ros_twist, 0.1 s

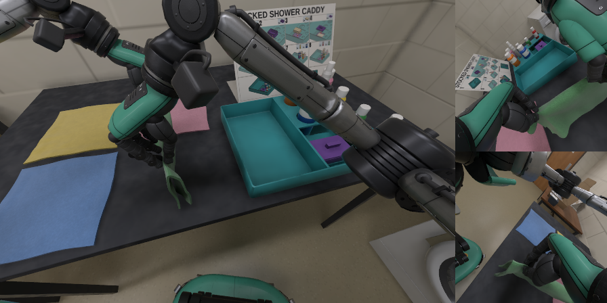R 343 155 158, 0 0 -100, -35 94 0, 1, tips 16 30 124, 21 46 124, 7 46 125, -13 47 122, -27 49 110. L 512 206 160, 0 -1 -100, -35 94 -1, 0, tips 16 -34 124, 22 -48 125, 4 -46 125, -13 -47 122, -27 -49 109. Base. Head 6 37. Camera 180 9 389, 64 8 -76, 10 -100 -2

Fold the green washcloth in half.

right_twist: {linear: {x: 0.051, y: -0.032, z: 0.024}, angular: {x: 0.00, y: 0.00, z: 0.00}}
right_gripper: {position: 0.000}
right_thumb: {thumb_x: 0.000, thumb_y: 0.000, thumb_z: 0.000}
right_index: {index_x: 0.000, index_y: 0.000, index_z: 0.000}
right_middle: {middle_x: 0.000, middle_y: 0.000, middle_z: 0.000}
right_ring: {ring_x: 0.000, ring_y: 0.000, ring_z: 0.000}
right_little: {little_x: 0.000, little_y: 0.000, little_z: 0.000}
left_twist: {linear: {x: 0.055, y: -0.032, z: 0.027}, angular: {x: 0.00, y: 0.00, z: 0.00}}
left_gripper: {position: 0.000}
left_thumb: {thumb_x: 0.000, thumb_y: 0.000, thumb_z: 0.000}
left_index: {index_x: 0.000, index_y: 0.000, index_z: 0.000}
left_middle: {middle_x: 0.000, middle_y: 0.000, middle_z: 0.000}
left_ring: {ring_x: 0.000, ring_y: 0.000, ring_z: 0.000}
left_little: {little_x: 0.000, little_y: 0.000, little_z: 0.000}
cmd_vel: {linear: {x: 0.000, y: 0.000}, angular: {z: 0.00}}
head: {pan: 0.00, tilt: 0.00}
